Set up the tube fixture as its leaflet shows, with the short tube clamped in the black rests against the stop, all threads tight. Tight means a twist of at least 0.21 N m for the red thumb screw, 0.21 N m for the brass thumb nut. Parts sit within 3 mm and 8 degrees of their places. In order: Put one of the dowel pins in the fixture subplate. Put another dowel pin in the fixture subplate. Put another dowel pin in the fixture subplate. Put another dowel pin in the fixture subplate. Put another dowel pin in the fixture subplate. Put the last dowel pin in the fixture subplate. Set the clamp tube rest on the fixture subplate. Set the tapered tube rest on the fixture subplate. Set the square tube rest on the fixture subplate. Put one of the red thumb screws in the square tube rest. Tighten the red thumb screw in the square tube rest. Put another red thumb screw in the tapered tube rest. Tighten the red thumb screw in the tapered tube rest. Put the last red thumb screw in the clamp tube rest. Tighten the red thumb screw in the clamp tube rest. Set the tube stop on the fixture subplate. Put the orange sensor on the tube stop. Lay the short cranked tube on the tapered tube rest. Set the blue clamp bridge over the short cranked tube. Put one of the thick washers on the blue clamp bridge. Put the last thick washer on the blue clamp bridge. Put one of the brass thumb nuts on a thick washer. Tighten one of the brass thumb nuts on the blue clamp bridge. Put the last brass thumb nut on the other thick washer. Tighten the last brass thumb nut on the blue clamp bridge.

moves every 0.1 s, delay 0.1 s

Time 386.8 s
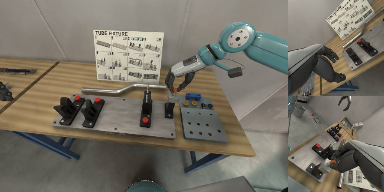C549 R532576330497600504401497512008t515536624i524559625m506560626e616542290 L397560298500600500498500400053t515487625i524419626m506420625e365535213

R500508500
hold
hold
R500495500
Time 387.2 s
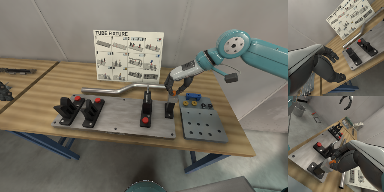C549 R532579329497600504401497512008t515536624i524559625m507559626e617544290 L397560298500600500498500400053t515487625i524419626m506420625e365536213

R500489500
R500485501
R500486500
R500491500
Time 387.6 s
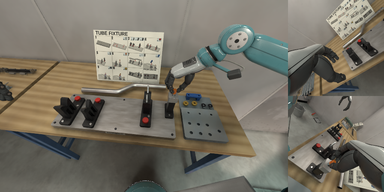C549 R532575330497600504401497512008t515536624i524559625m507559626e617542290 L397560298500600500498500400053t515487625i524419626m506420625e365535213

hold
hold
hold
R500500500499500501500
R499501501498499502500
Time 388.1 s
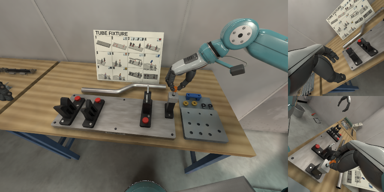C549 R532573330497600504401497512008t515536624i524559625m507559626e616542290 L397560298500600500498500400053t515487625i524419626m506420625e365535213

R500506501
R500511500
R500514500
R500513500
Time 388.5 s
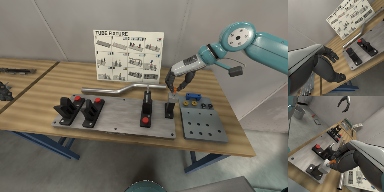C549 R532575330495600502401495511008t515536624i524559625m507559626e616543290 L397560298500600500498500400053t515487625i524419626m506420625e365535213

R500508500
R500503500
hold
hold
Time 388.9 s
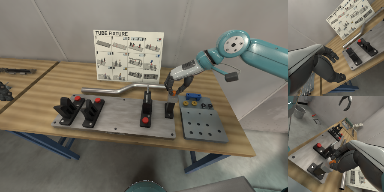C549 R532579330495600502401495511008t515536624i524559625m507559626e617544290 L397560298500600500498500400053t515487625i524419626m506420625e365535213

R500504501t501517494i499492497m499491495
R500508501t502525490i498488495m499487493
R500510500t502526490
R500513500m499488495e502500498
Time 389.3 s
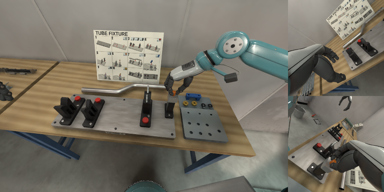C549 R532580330495600502401495512006t515537624i524558625m506558624e617545290 L397560298500600500498500400053t515487625i524419626m506420625e365536213

hold
Rt503527489
hold
hold
R500507501t503523490i497489496m501490495
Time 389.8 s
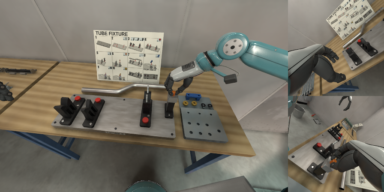C549 R532580330495600503401494512005t515538624i525558625m505558625e617544290 L397560298500600500498500400053t515487625i524419626m506420625e365536213

R500503501t503522491i497490497m501490496
R499498501t502520492i497490497m500491496
R499495500
R499495500t501519493
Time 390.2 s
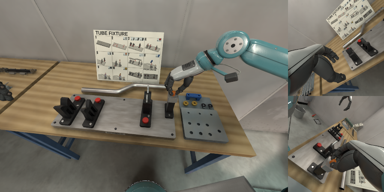C549 R532579330495600502401495511006t515538624i524560626m505559626e617544290 L397560298500600500498500400053t515487625i524419626m506420625e365535213

Rt502518493i498490496
hold
hold
R500501500
R500504500
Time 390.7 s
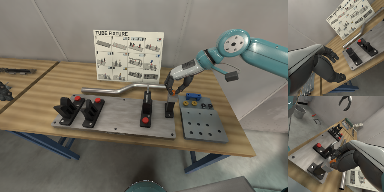C549 R532579330495600502401495512005t515538624i525559625m505559626e617544290 L397560298500600500498500400053t515487625i524419626m506420625e365535213

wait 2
R500501500
hold
Rt501513496i498493498m500493497
R500501500500501500500t500504499i499498499m500498499
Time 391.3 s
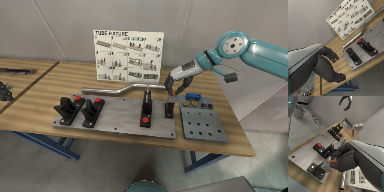C549 R532580330495600502401495511006t515538624i525559625m505559625e617544290 L397560298500600500498500400053t515487625i524419626m506420625e365536213

Rt500499500i500501500m500501500
Rt500499500i500501500
R500499500t500499500i500502500m500502500 L501500502500499500500t500499500i500501500m500501500
R501489500500501500500t500498500i500502500m500503500 L509501509500498500500
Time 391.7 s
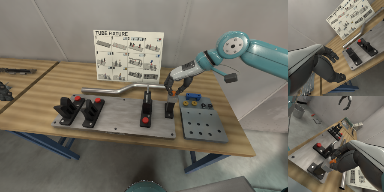C549 R532580330495600502401495512009t515536625i525561625m505560626e617544290 L397560298500600500498500400053t515487625i524419626m506420625e365535213

R503479500500504500500t500493500i500506500m500506500 L518503518500496500500
R510477499499510500500t500487499i500509500m501509500 L527508527500495500500
R518481499499516499500t500490500i499506500m501506500 L532513533500494500500e501497550
R522484499500518499500t500495500 L535517535500493500500e506498555
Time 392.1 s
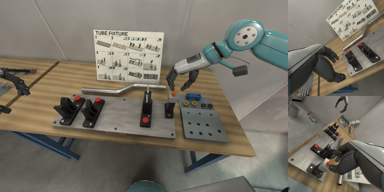C549 R535572329496600502403496523026t515527624i525568625m505568626e618541288 L406562307500600500504500400051t515486625i524420626m506421625e365535224

R523487498500518499500 L535517535501493500500e510499554
R524488498499518500500 L534519535501493500500
R525488499499518500500 L534519535500493500500
R525489499499518499500 L534520534500493500500
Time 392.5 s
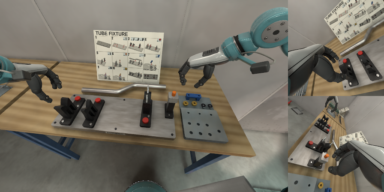C549 R545566329497600502413496548030t515524624i524570625m506569626e624538279 L421570322500600500515500401051t515486625i524420626m506421625e369535248

R525490498499518499500 L534520534501493500500
R525491498499518499500 L534521534501493500500
R526491498500518499500 L534521534501493500500e532506542
R526492498500518499500 L534522534500494500500
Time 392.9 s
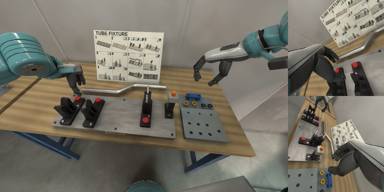C549 R556562328499600502429498570030t515524624i524570625m506569626e629536270 L436579337501600500526500403051t515486625i524420626m506421625e380538269

R526493498499518500500 L533521534500494500500
R526493499499518500500 L533521534501493500500
R526495499499518499500 L532522533501493500500
R525499498499517499500 L532523533501493500500
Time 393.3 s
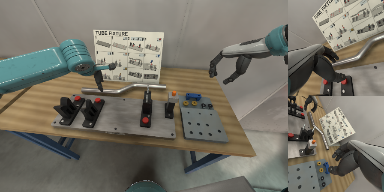C549 R569558327500600501454499589030t515524624i524570625m506569626e632535260 L453589353500600499536499407051t515486625i524420626m506421625e401543287

R522503498499515500500 L532524533501493500500e548510523
R513503499500510500500 L532524533501493500500e551507520
R504502500 L531524532501494500500
L525524527501495500500
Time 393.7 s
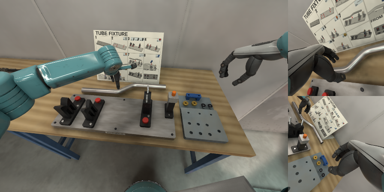C549 R575559326500600501468499595030t515524624i524570625m506569626e633535256 L465598365500600500545500411051t515486625i524420626m506421625e417546294

L518521520501496500500
L509512510501497500500
L502504503
hold
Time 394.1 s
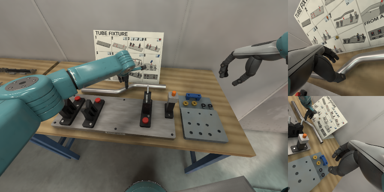C549 R575559326500600500467500595030t515524624i524570625m506569626e633535256 L472605372500600500550500413051t515486625i524420626m506421625e434550297

hold
hold
hold
L501510501
L502521501499501500500t500497500i500503500m500503500
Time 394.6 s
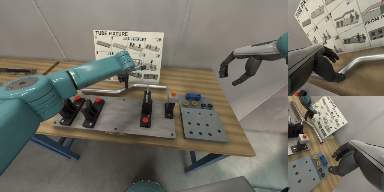C549 R575559326500600500467500595030t515524624i524570625m506569626e633535256 L472605372500600500550500413051t515486625i524420626m506421625e434550297

L502526500t500495500i500506500m500505500
L500524500m500505500
L500516500t500495500i500506500m500505500
Lt500495499i500507499m500505500
